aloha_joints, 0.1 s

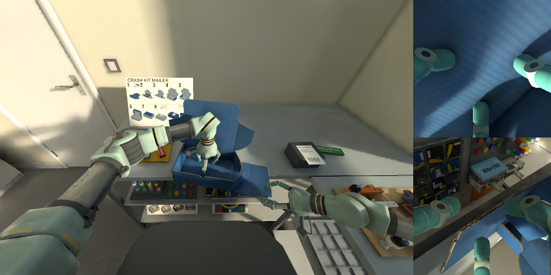R joints 7 81 -44 129 -106 20 146, 357 -246 861, 43 66 -61, 26 56 79, 50, tips 0 -33 147, 28 17 147, -28 16 147. L joints 75 9 -84 79 -142 112 86, 519 0 866, 0 2 -100, 60 80 1, 64, tips 0 43 146, 39 -15 145, -29 -18 144. Torso joints 370. Base. Head 0 42. Camera 102 -1 1412, 74 0 -67, 0 -100 0
[1.314, 0.160, -1.462, 1.380, -2.477, 1.959, 1.497, 0.45, 0.000, 0.043, 0.146, 0.039, -0.015, 0.145, -0.029, -0.018, 0.144, 0.126, 1.422, -0.769, 2.250, -1.858, 0.356, 2.542, 0.35, 0.000, -0.033, 0.147, 0.028, 0.017, 0.147, -0.028, 0.016, 0.147, 0.370, 0.000, 0.000, 0.000, -0.001, 0.733]

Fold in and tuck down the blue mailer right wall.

[1.280, 0.157, -1.457, 1.361, -2.482, 1.918, 1.496, 0.46, 0.000, 0.041, 0.147, 0.035, -0.020, 0.146, -0.035, -0.020, 0.146, 0.132, 1.420, -0.770, 2.245, -1.844, 0.362, 2.528, 0.35, 0.000, -0.033, 0.147, 0.028, 0.017, 0.147, -0.028, 0.016, 0.147, 0.370, 0.000, 0.000, 0.000, 0.000, 0.732]
